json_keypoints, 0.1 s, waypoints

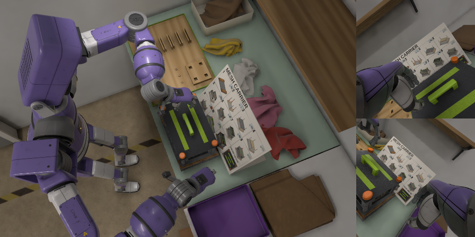R 500 -241 269, 0 0 -100, 85 52 0, 36, tips 15 21 124, 23 72 125, 7 73 125, -10 40 66. L 460 72 263, 2 -1 -100, -97 -23 -1, 38, tips 15 -19 124, 23 -73 125, 7 -73 125, -10 -41 64. Base. Camera 454 -413 1414, -2 35 -94, 100 -8 -5
{"right": {"points": [499.7, -240.8, 388.5, 475.7, -255.6, 268.6, 523.7, -226.2, 268.5], "thumb": [14.5, 21.2, 124.1], "index": [23.4, 72.0, 125.3], "middle": [6.6, 72.8, 125.2], "ring": [-10.1, 40.0, 66.1]}, "left": {"points": [458.5, 72.8, 383.1, 431.9, 65.2, 262.7, 488.8, 78.4, 263.5], "thumb": [15.0, -19.3, 124.3], "index": [23.3, -72.9, 124.8], "middle": [6.9, -72.6, 124.9], "ring": [-9.7, -41.3, 63.8]}, "base": [0.0, 0.0, 0.000]}

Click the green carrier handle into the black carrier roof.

{"right": {"points": [500.0, -240.1, 388.6, 476.0, -254.5, 268.6, 524.3, -225.6, 268.7], "thumb": [13.8, 21.3, 124.1], "index": [23.5, 72.4, 125.3], "ring": [-10.1, 40.0, 65.4]}, "left": {"points": [442.5, 141.8, 401.0, 415.2, 135.3, 280.8, 472.2, 146.8, 281.3], "thumb": [15.1, -19.6, 124.6], "index": [23.3, -72.7, 124.8], "middle": [7.0, -72.6, 124.8], "ring": [-9.7, -40.6, 66.2]}, "base": [-0.1, -0.1, 0.000]}
